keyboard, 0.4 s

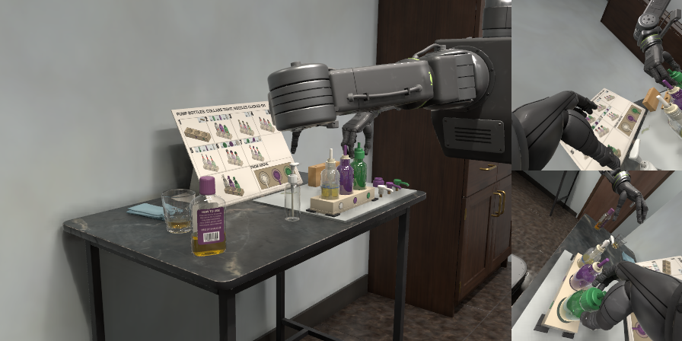R 284 252 1459, 3 100 2, -84 3 -54, 43, tips 13 11 104, 20 67 106, 5 67 105, -8 34 55, -18 32 50. L 84 176 1283, -7 77 64, 9 64 -76, 80, tips 13 7 104, 18 -86 105, 3 -85 106, -11 -86 103, -24 -86 87. Base. Camera 397, 0 20 98, 100 1 0

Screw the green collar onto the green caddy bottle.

R> s1 k1 q30 L> x1
